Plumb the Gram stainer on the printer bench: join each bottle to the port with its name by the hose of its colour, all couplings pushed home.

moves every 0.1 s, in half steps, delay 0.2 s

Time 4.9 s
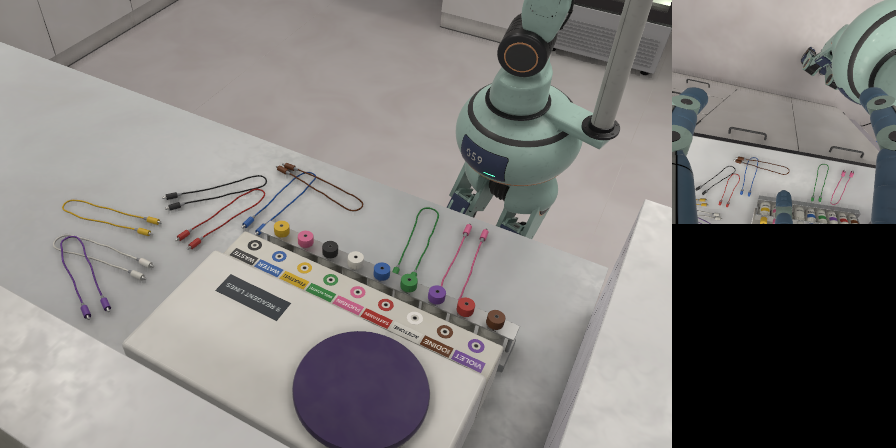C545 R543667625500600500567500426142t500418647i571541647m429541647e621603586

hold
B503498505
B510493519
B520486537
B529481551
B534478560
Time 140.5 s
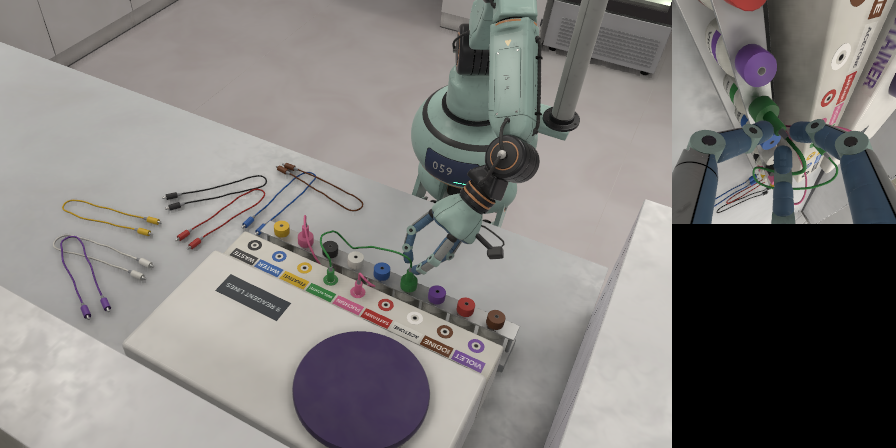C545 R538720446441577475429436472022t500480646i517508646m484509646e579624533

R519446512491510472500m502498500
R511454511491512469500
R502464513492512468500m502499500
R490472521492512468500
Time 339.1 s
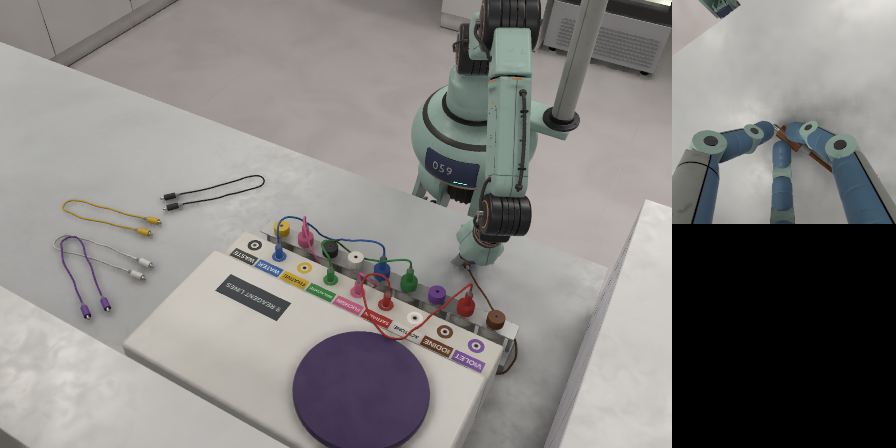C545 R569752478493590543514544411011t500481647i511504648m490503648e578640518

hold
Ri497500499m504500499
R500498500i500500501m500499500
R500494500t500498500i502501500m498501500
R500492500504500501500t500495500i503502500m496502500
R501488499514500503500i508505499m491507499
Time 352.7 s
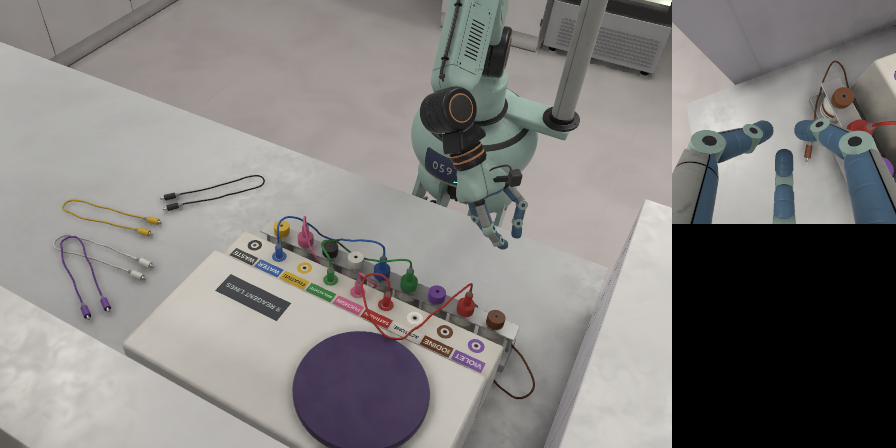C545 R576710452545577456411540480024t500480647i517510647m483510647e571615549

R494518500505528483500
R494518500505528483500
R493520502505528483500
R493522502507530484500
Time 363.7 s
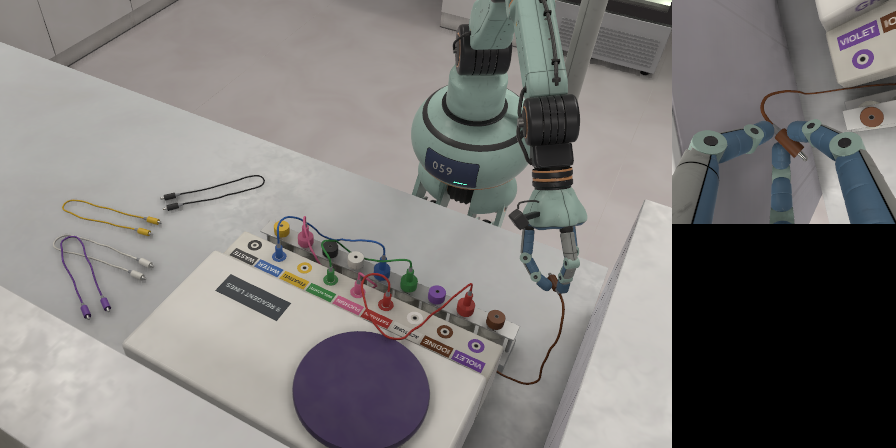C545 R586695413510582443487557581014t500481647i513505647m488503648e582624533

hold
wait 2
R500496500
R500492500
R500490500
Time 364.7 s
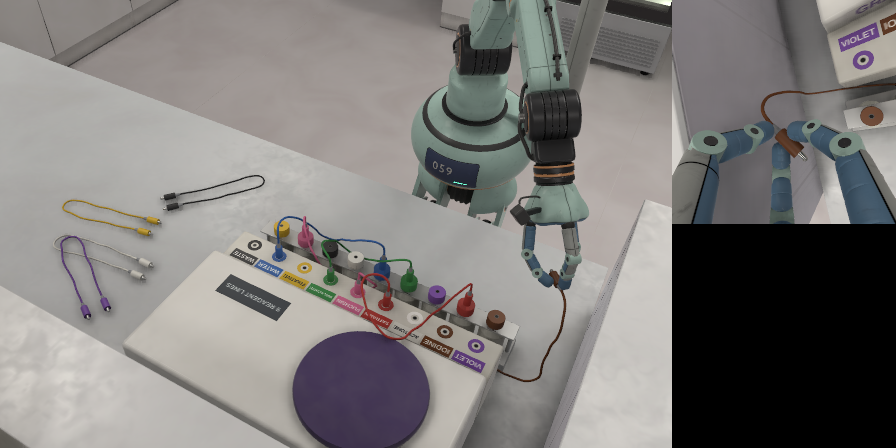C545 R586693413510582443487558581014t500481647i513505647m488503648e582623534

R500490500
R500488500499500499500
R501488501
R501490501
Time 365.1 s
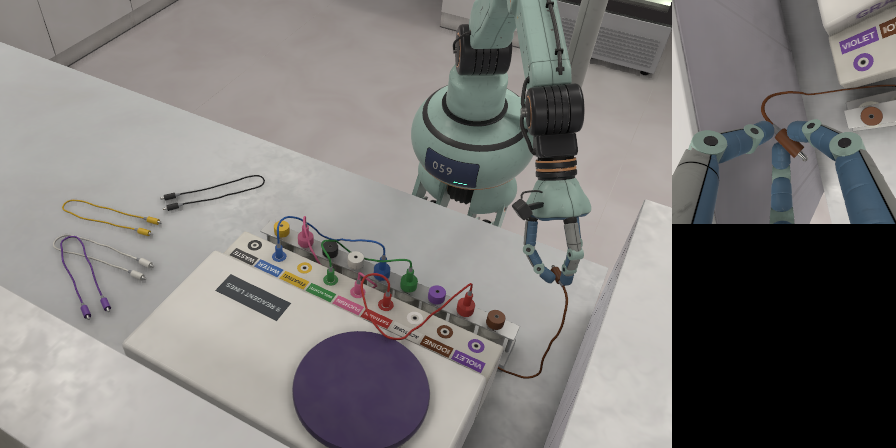C545 R586690413509581443486558580014t500481647i513505647m488503648e582623534

R501488501
R500488500
R500488500
R500490500497500500500
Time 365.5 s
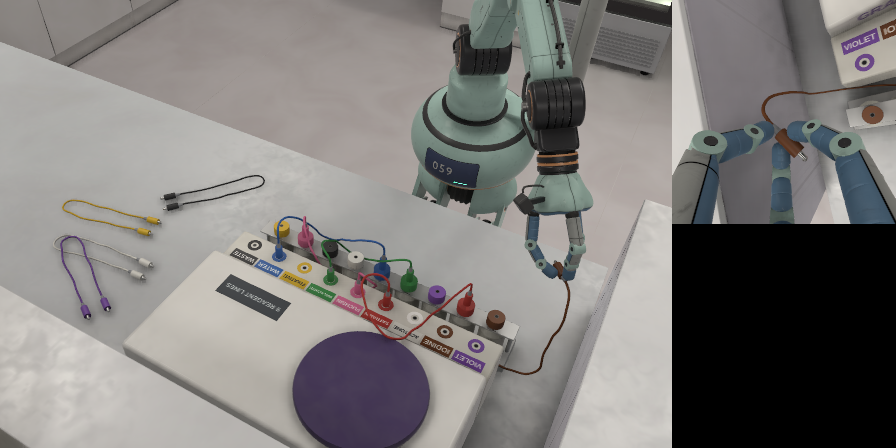C545 R587688413510581442487559580014t500481647i513505647m488503648e582622535

R501488501
R500488503
R500490500
R500490500
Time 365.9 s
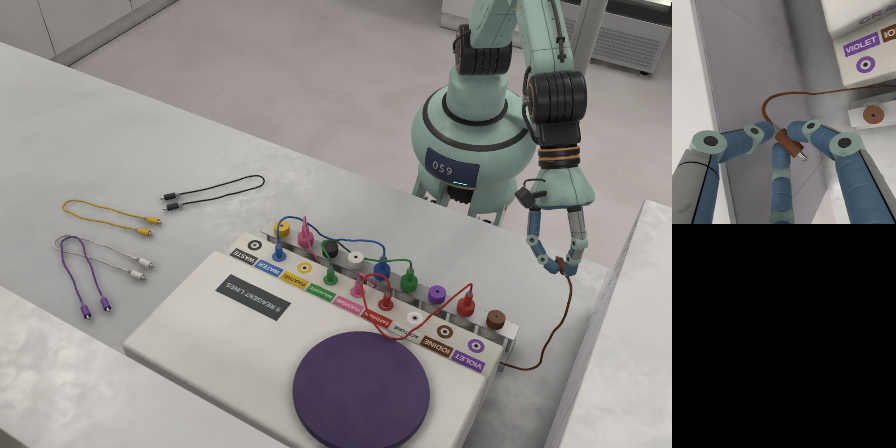C545 R587685414510580441487560579014t500481647i513505647m488503648e582621536

R501490501
R500488503499498499500
R500488500
R500488500
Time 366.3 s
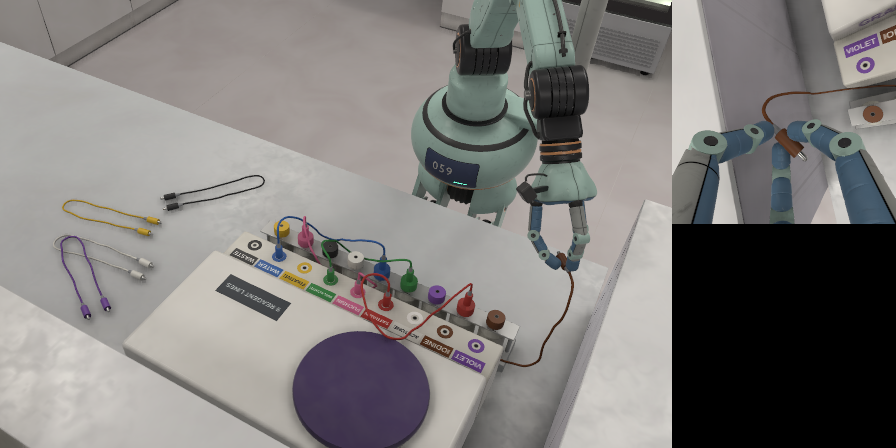C545 R587683414510580441487560579014t500481647i513505647m488503648e583621537

R501488501499500501500
R501488501
R500490503
R499490501499500499500
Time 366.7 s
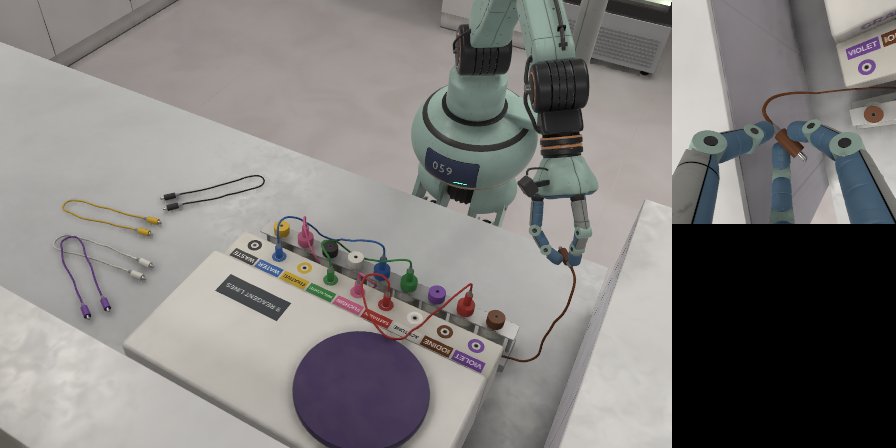C545 R587680414510580440486560578014t500481647i513505647m488503648e582620538

R500490500
R501490501
R501488501
R500488503
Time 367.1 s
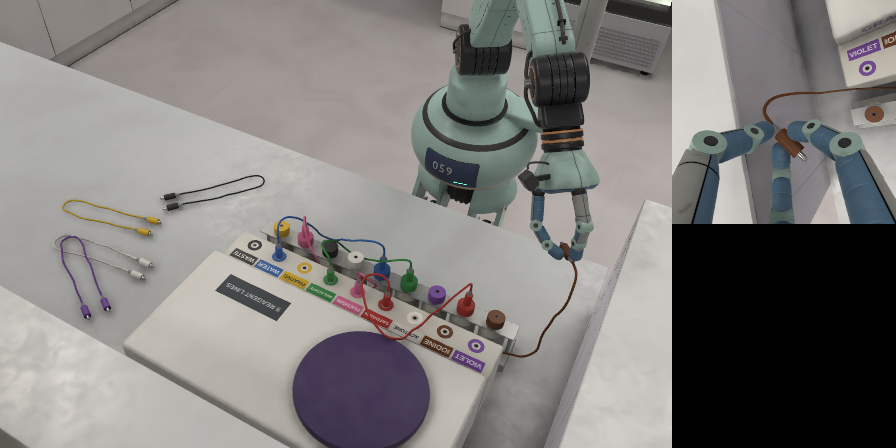C545 R587678414511579440486561578014t500481647i513505647m488503648e582620538

R499488501
R500488500497500500500
R500490500
R501490501
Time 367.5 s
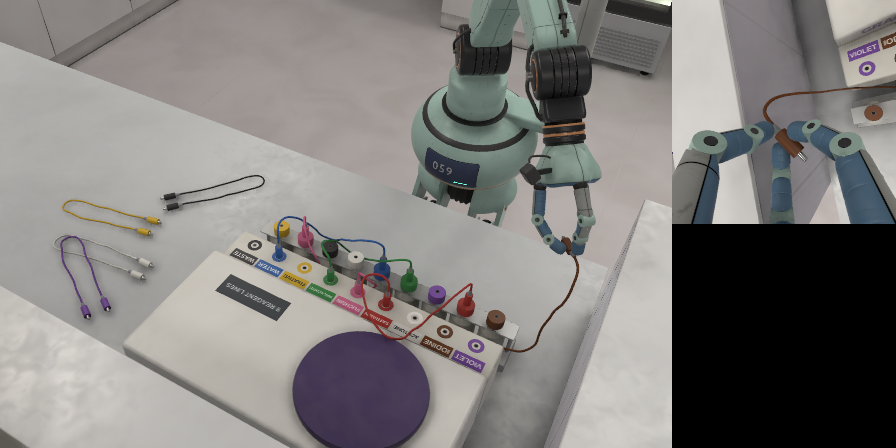C545 R587675415510579440486561578014t500481647i513505647m488503648e582619539

R501488501
R500488503
R500488503
R500488500
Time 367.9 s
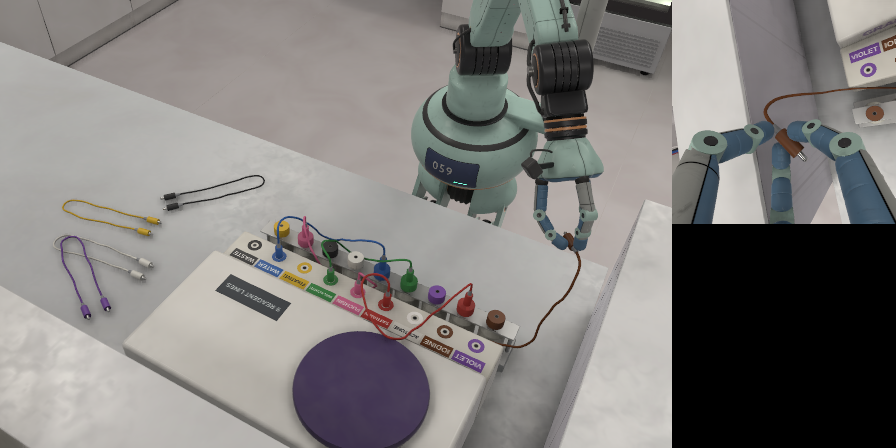C545 R587673415511578439486562577014t500481647i513505647m488503648e583619540

R500490500499498499500
R500490500
R499488501497500500500
R500490500
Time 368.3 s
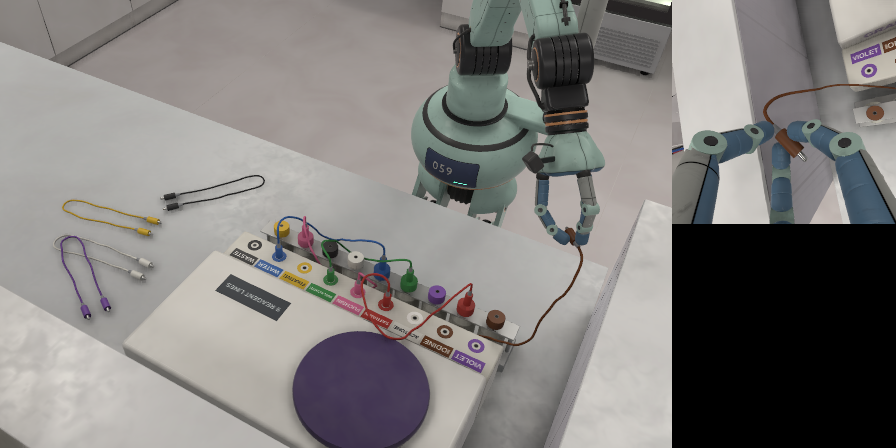C545 R587671415511578439486562577014t500481647i513505647m488503648e582618540

R501490501
R500490500
R500488500
R499488501
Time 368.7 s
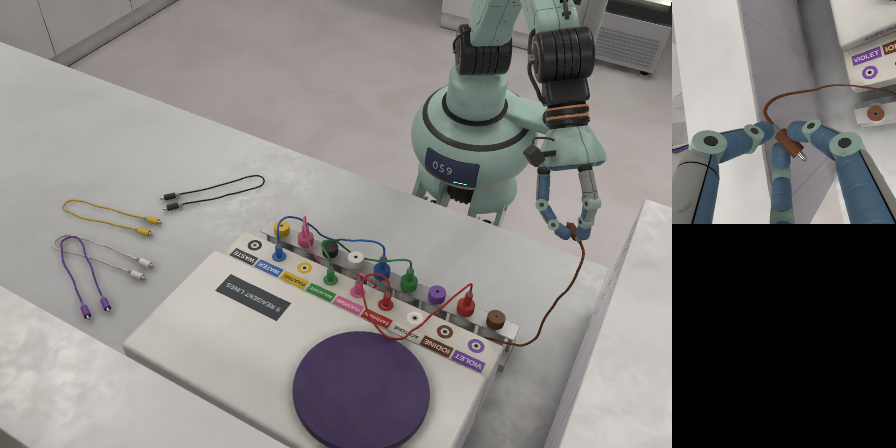C545 R587668415511578438486563576014t500481647i513505647m488503648e583618541

R500490503
R500490500499500499500
R500488500
R500488500
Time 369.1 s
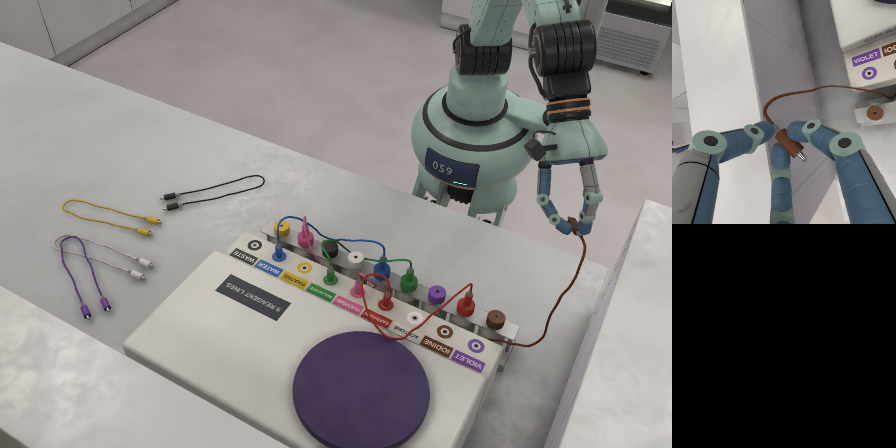C545 R587666416511577438486563576014t500481647i513505647m488503648e583618541

R500488500499500501500
R500490500
R499488501
R499488501499500499500
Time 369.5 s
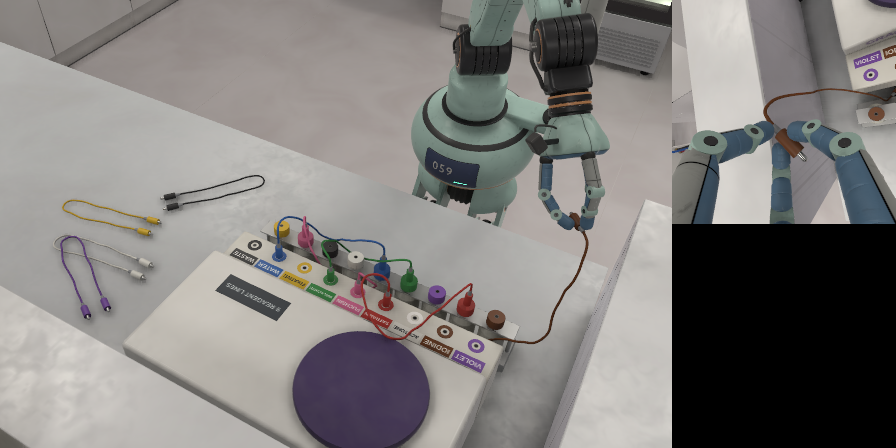C545 R587663415511577437486564576014t500481647i513505647m488503648e583617542

R499488501
R500490500
R500490500
R500488500499498501500
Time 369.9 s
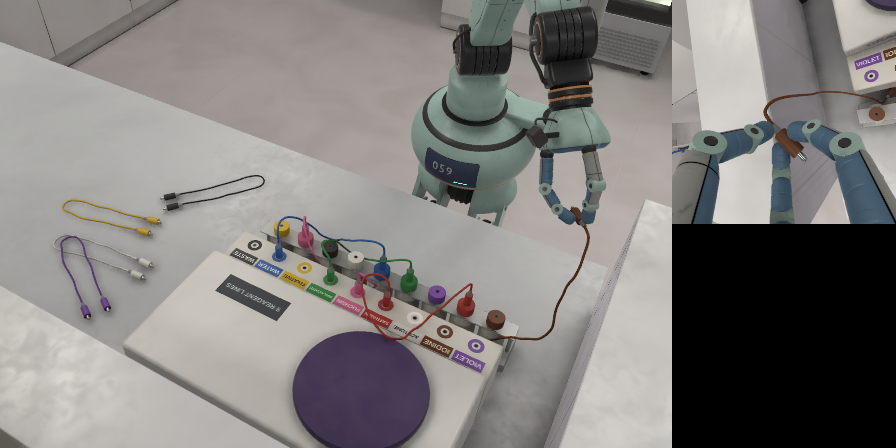C545 R587661416512576436486565575014t500481647i513505647m488503648e582617542

R501488501
R501488501499500499500
R500488500
R499488501
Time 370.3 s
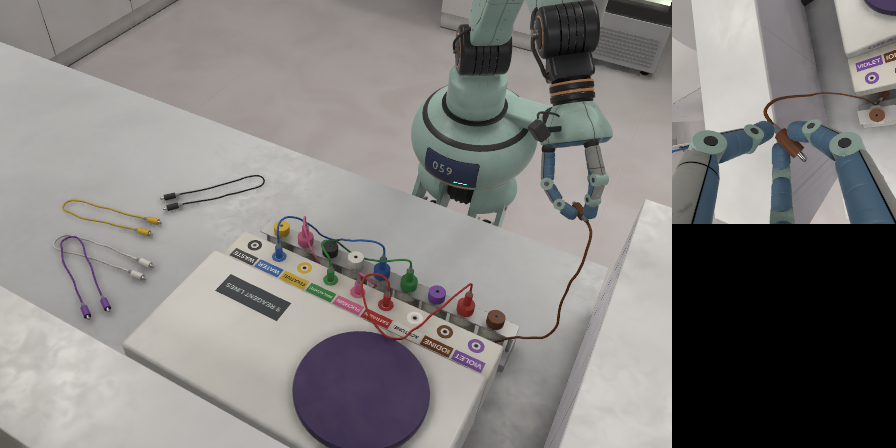C545 R587658416512576436485565575014t500481647i513505647m488503648e582617543

R500490500
R500488500
R500488500
R500488500497500500500
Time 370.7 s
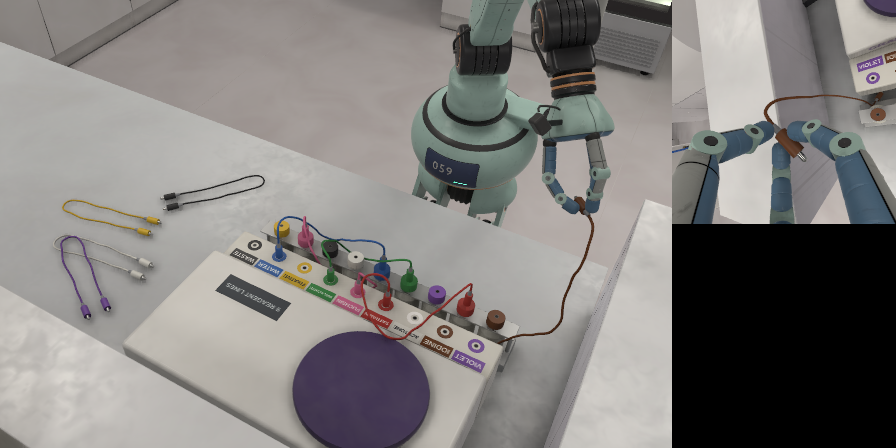C545 R587656416512576436486565574014t500481647i513505647m488503648e582617543

R500490500
R501488501
R501488501
R500488500
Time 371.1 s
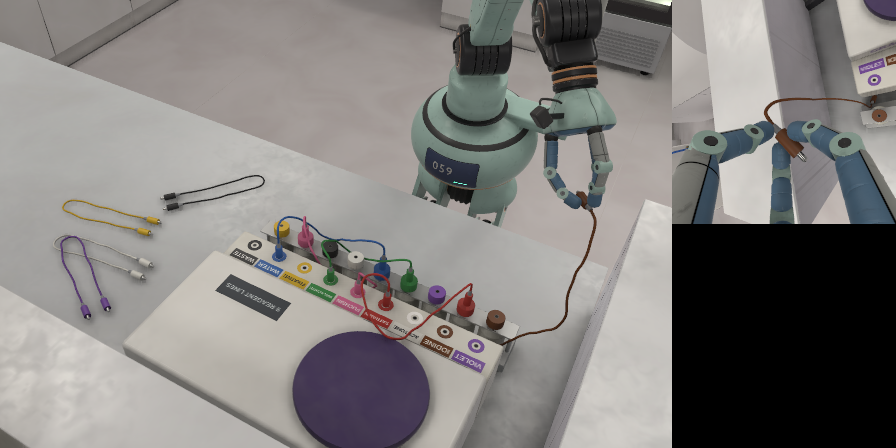C545 R587653416512575435486566574014t500481647i513505647m488503648e582617543

R500488500
R500490500499498499500
R500490500
R499488501
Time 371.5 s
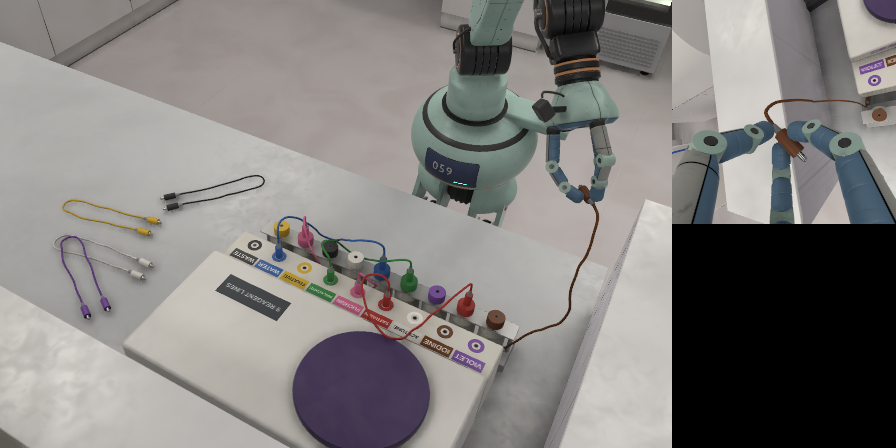C545 R587650416512575435486566573014t500481647i513505647m488503648e583617543

R499488501
R500488500499500501500
R500490500
R500488500
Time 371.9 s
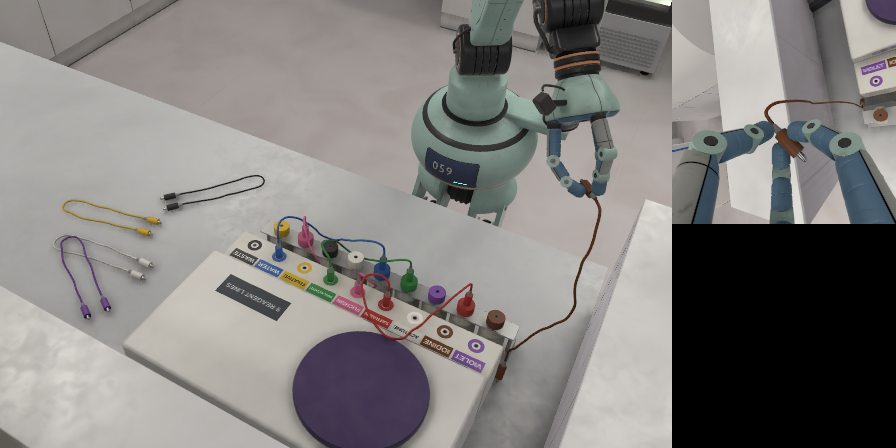C545 R587648416513574434486567573014t500481647i513505647m488503648e582617543

R500488500499500499500
R500490500
R499490501
R499488501
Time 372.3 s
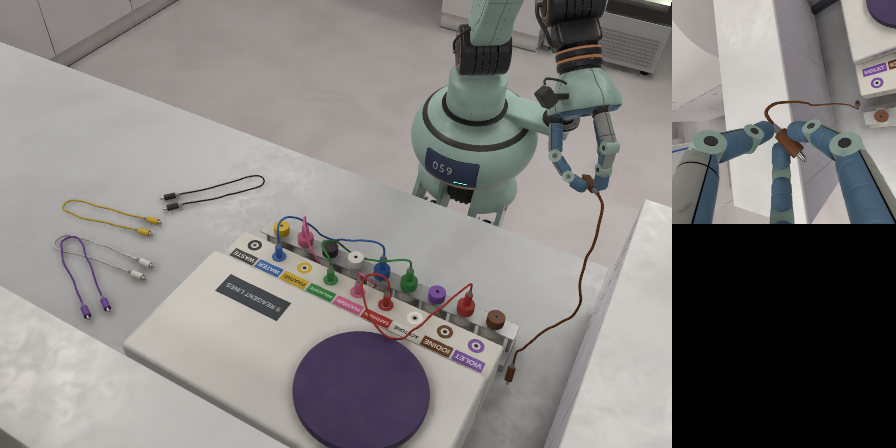C545 R587645416513574434486568572014t500481647i513505647m488503648e582617543

R500488500
R500488500497500500500
R501490501
R500488503
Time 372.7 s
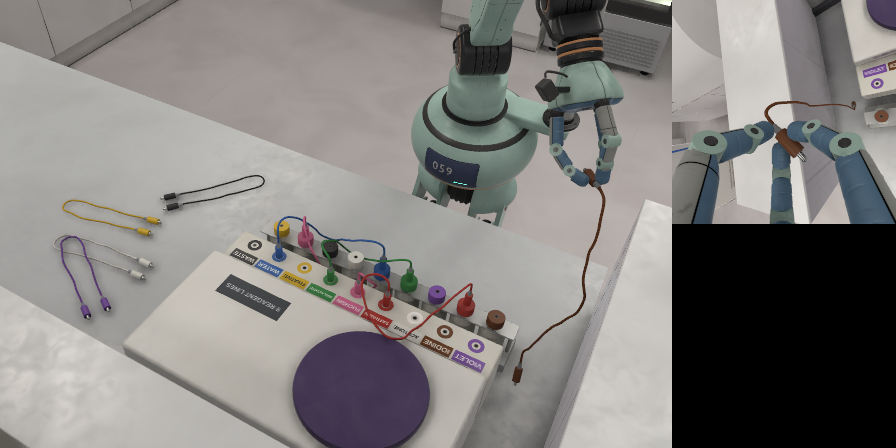C545 R587643416513574433486568572014t500481647i513505647m488503648e582617542

R500490500
R499490499
R500488500
R500488500
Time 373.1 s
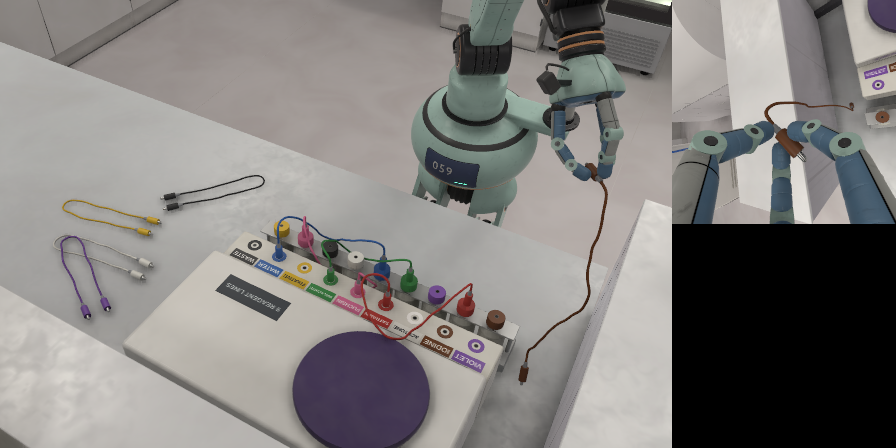C545 R587641416513573433486568572014t500481647i513505647m488503648e582617543

R500490500499500499500
R500488500
R499488501
R499492501499498501500
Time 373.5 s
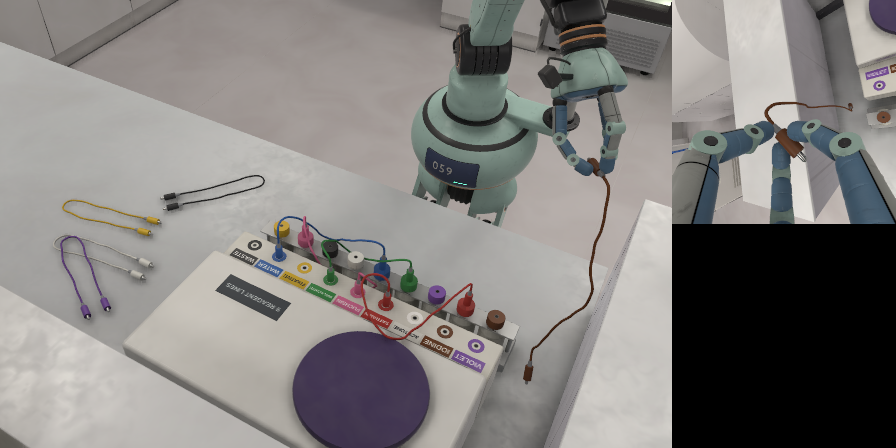C545 R587638416513573432486569571014t500481647i513505647m488503648e582617542

R500496500
R500498500
hold
hold
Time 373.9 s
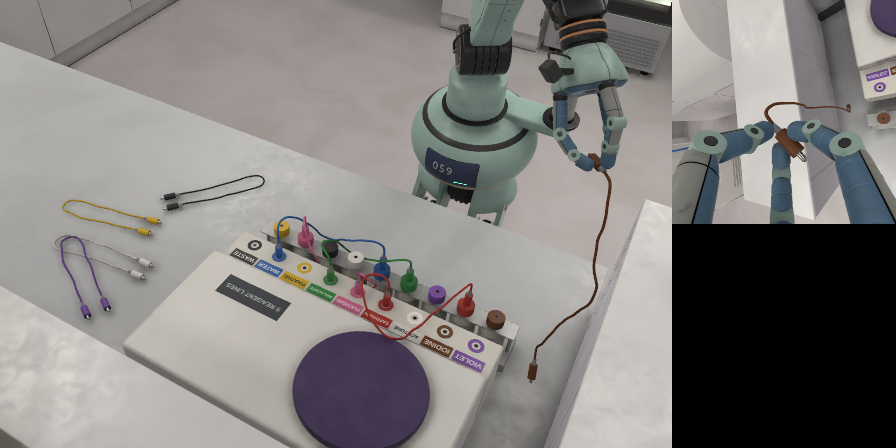C545 R587637417514572432485569571014t500481647i513505647m488503648e582617542

hold
hold
hold
hold
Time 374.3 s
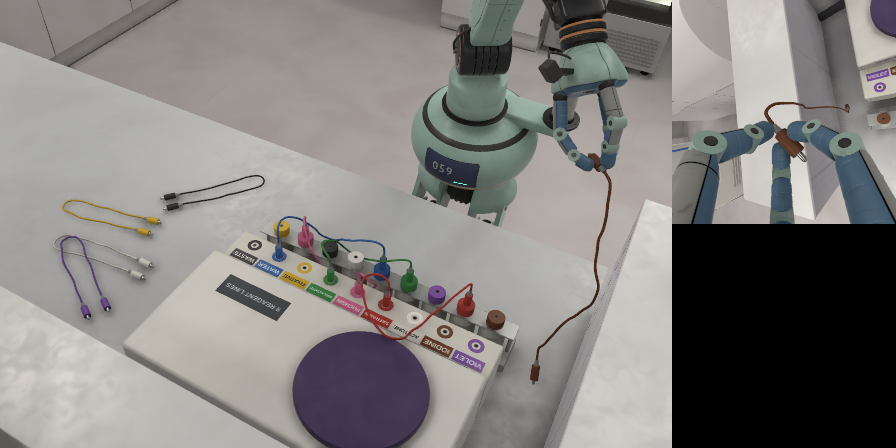C545 R587637417514572432485569571014t500481647i513505647m488503648e582617542

hold
hold
hold
hold
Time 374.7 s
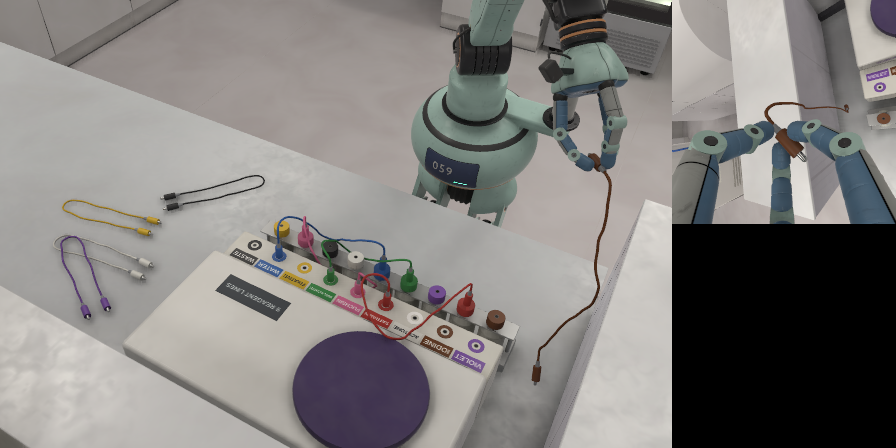C545 R587637417514572432485569571014t500481647i513505647m488503648e582617542

hold
hold
hold
hold
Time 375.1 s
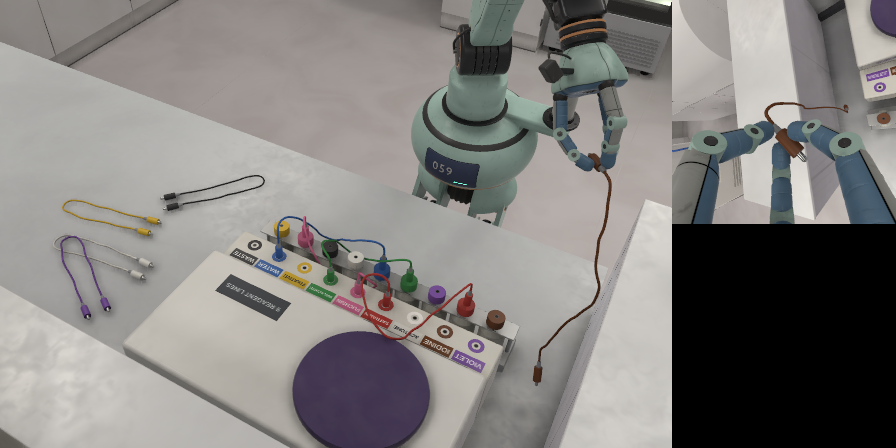C545 R587637417514572432485569571014t500481647i513505647m488503648e582617542

hold
hold
hold
hold
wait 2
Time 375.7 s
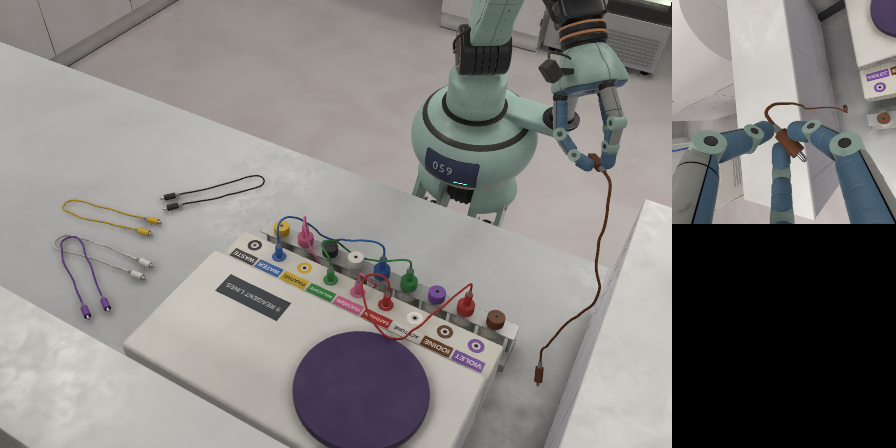C545 R587637417514572432485569571014t500481647i513505647m488503648e582617542

hold
R509500514500498500500
R519498529500496500500
R529496548500492500500
R533496560500490500500
R536498566500488500500
